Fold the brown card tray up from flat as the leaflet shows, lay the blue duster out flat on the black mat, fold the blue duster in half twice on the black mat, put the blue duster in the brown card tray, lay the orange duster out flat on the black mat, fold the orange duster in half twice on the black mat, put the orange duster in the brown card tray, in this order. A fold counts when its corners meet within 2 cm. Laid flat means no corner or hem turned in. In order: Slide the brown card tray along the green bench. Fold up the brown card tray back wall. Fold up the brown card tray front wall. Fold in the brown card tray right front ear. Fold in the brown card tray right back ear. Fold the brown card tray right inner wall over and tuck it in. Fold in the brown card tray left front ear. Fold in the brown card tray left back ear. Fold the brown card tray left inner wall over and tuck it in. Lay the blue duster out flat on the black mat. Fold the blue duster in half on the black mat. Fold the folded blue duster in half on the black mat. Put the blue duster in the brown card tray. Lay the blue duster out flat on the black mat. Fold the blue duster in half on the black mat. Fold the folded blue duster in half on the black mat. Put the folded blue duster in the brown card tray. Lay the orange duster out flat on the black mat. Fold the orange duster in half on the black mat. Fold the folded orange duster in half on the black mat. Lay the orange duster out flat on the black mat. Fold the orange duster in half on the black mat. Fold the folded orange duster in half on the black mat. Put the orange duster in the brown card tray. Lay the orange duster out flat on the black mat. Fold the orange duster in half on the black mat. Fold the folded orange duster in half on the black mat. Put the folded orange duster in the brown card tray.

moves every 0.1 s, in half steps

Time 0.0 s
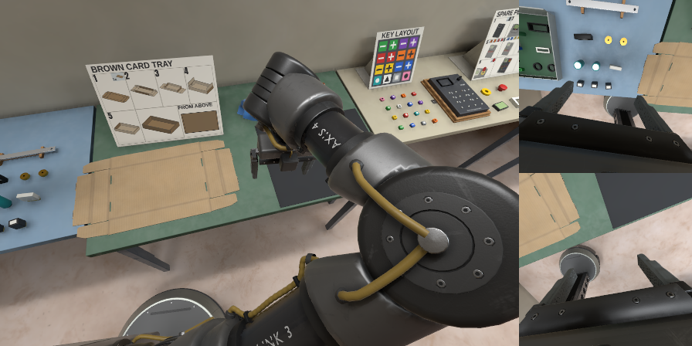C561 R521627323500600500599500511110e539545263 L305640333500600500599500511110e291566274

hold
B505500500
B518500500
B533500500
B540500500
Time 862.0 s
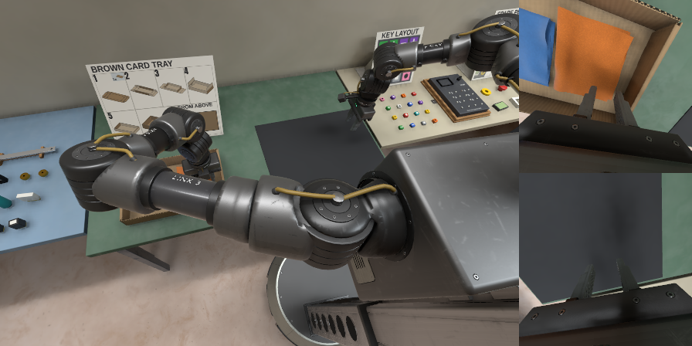C561 R604688413500600500480500598039e653587395 L465693350500600500595500531032e440594302

L500494498500500500506
L498482498500502500500
L496462499500504500518
L494446497500504500500
L493436495500506500512e493468483
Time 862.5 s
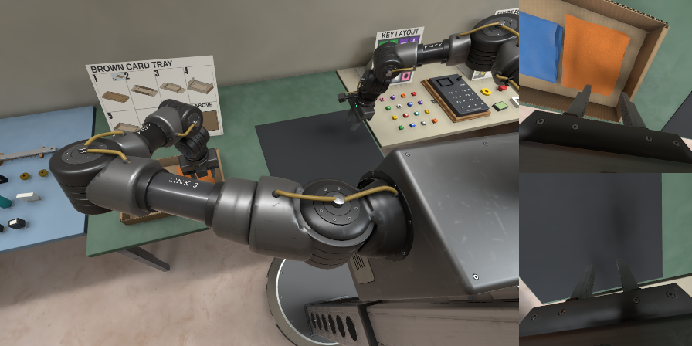C561 R604688413500600500480500598039e653587395 L464685349501600500596499529057e439592300

L493434495500506500500
L492434497500506500511
L492432497500506500500
L492440497498506500506
L496452499
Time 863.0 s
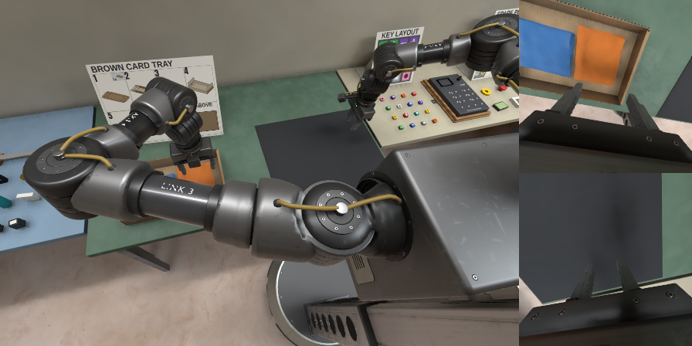C561 R604688413500600500480500598039e653587395 L462669348501600501597499524080e437585296

L498470500498502502500
Le501470504
L500496500500502500500
hold
hold
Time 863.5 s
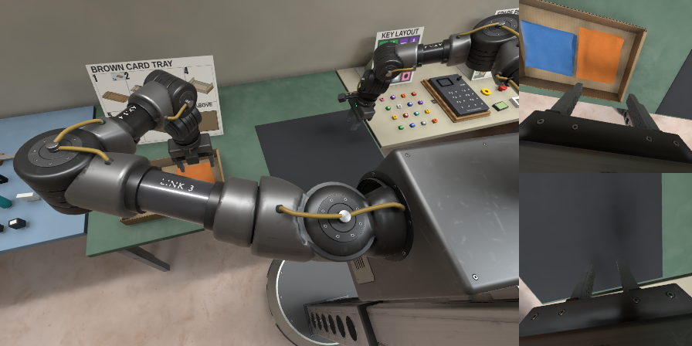C561 R604688413500600500480500598039e653587395 L462666348500600500597500522080e438581296

R506490491500500500507 L509494497500502500503
R513478482500502500521 L517484497500506500509
R525464472500504500500 L529474497500510500500
R533454463500504500520 L538468494500514500513e506468513
R534450457500504500500 L542464493500514500500
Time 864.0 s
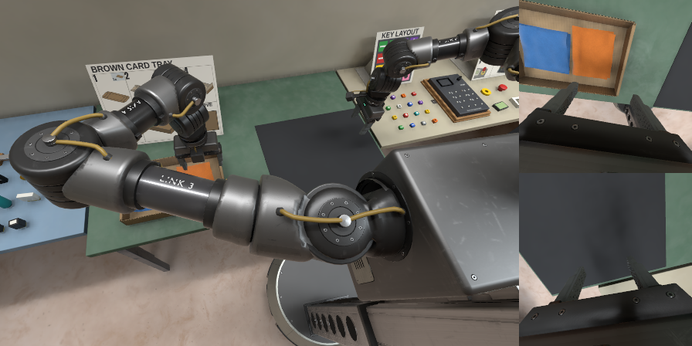C561 R608682408500600501482500598074e660583395 L467662347500600500599500516095e438578297

R534448455500504500514 L542462493500514500506e507458515
R532448457498504500500 L542464493500516500500e509460518
R531448459498504500514 L539466495500516500506
R532450457498504500500 L540466493500516500500e509466518
R534450457500504500508 L539466495500514500503
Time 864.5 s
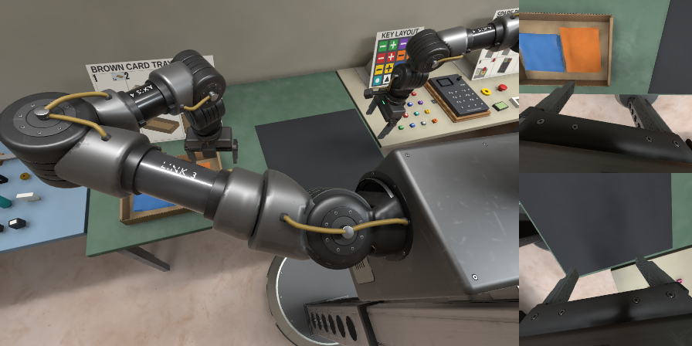C561 R617668396500600500486500599109e671574394 L478652346500600501600500502110e440569301

R528460464500504500500 L533472496498512500500e511468516
R521472475e521476494 L525480496498508500500
R511484486 L513488498
R503492494498500500500 L504494501500502500500
hold
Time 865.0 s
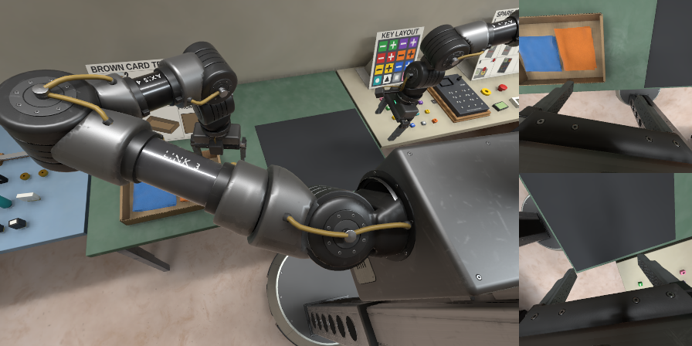C561 R620663391500600500487500599110e676568392 L482648345500600500600500497110e442563304

hold
L500500500
R500500500
hold
hold
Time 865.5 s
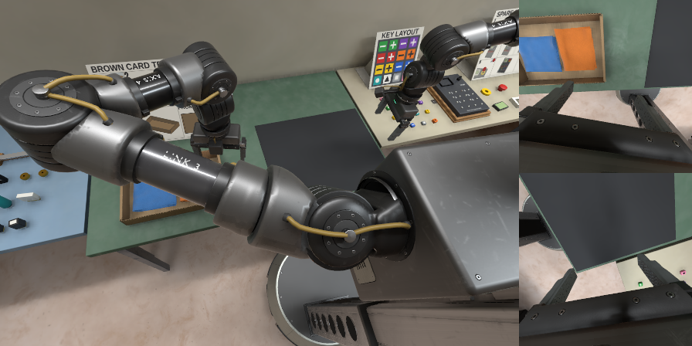C561 R620663391500600500487500599110e675568392 L482648345500600500600500497110e442563304

hold
hold
hold
hold
hold
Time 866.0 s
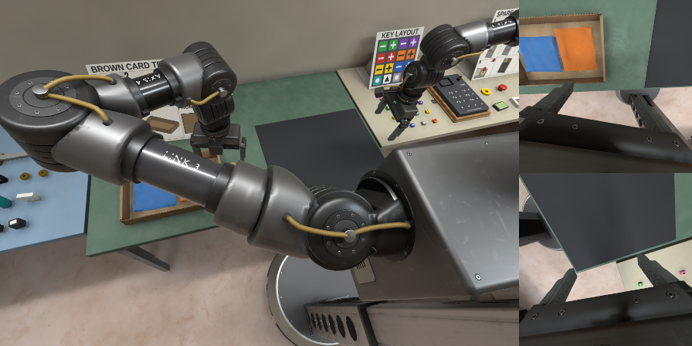C561 R620663391500600500487500599110e675568392 L482648345500600500600500497110e442563304

done
